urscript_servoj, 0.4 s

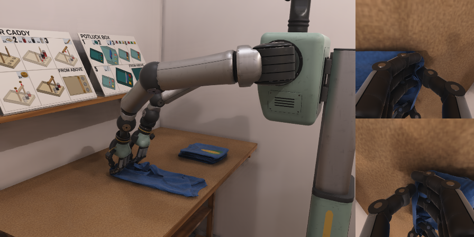R joints 83 1 -124 48 -41 3 -32, 724 -23 836, 34 12 -93, -94 4 -34, 0, tips 0 -6 144, 23 3 145, 0 10 149, -23 3 146. L joints 83 12 -119 57 -42 -1 -39, 723 102 835, 34 -11 -93, 94 4 34, 0, tips 0 10 144, 23 0 145, 0 -8 148, -23 0 146. Torso joints 805. Base. Camera -115 1138 1363, 45 -86 -22, -88 -47 4
servoj([1.4439, 0.0105, -2.1602, 0.8464, -0.7232, 0.0456, -0.5498]) # right
rq_move(255) # right
set_thumb([0.000, -0.006, 0.144]) # right
set_index([0.023, 0.003, 0.145]) # right
set_middle([0.000, 0.010, 0.149]) # right
set_ring([-0.023, 0.003, 0.146]) # right
servoj([1.4432, 0.2178, -2.0799, 0.9889, -0.7275, -0.0210, -0.6740]) # left
rq_move(254) # left
set_thumb([0.000, 0.010, 0.144]) # left
set_index([0.023, 0.000, 0.145]) # left
set_middle([0.000, -0.008, 0.148]) # left
set_ring([-0.023, 0.000, 0.146]) # left
set_torso([0.805])
set_base([0.000, 0.000, 0.0000])

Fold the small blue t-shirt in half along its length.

servoj([1.4414, 0.0082, -2.1611, 0.8390, -0.7214, 0.0487, -0.5522]) # right
set_thumb([0.000, -0.001, 0.142]) # right
set_index([0.023, 0.004, 0.146]) # right
set_middle([0.000, 0.002, 0.146]) # right
servoj([1.4443, 0.2145, -2.0792, 0.9828, -0.7289, -0.0176, -0.6751]) # left
rq_move(255) # left
set_thumb([0.000, 0.006, 0.142]) # left
set_index([0.023, 0.001, 0.145]) # left
set_middle([0.000, -0.001, 0.145]) # left
set_ring([-0.023, 0.002, 0.145]) # left
